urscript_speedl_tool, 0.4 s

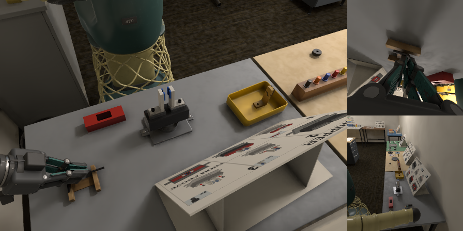R -236 560 227, 64 73 26, -38 0 93, 5. Camera 601, 0 81 58, 100 0 0

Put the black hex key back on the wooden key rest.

speedl(in_tool([0.001, 0.001, 0.003, 0.00, 0.00, 0.00]), a=5)
rq_move(254)
